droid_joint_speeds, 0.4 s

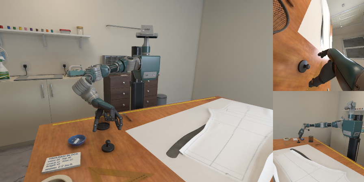R joints 63 69 -60 55 -57 65 66, 599 -513 856, 50 -13 -86, 25 97 0, 95, tips 15 -8 124, 24 102 126, 6 102 125, -10 40 66, -21 39 60. Torso joints 604. Camera 1180 -672 1182, -86 45 -25, 45 89 3

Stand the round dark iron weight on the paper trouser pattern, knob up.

[-0.10, -0.12, 0.01, -0.17, 0.05, -0.06, -0.16, 0.40, 0.001, 0.040, 0.001, -0.001, -0.040, 0.000, 0.000, -0.039, 0.001, 0.000, 0.000, 0.000, 0.000, 0.000, 0.000, 0.000]
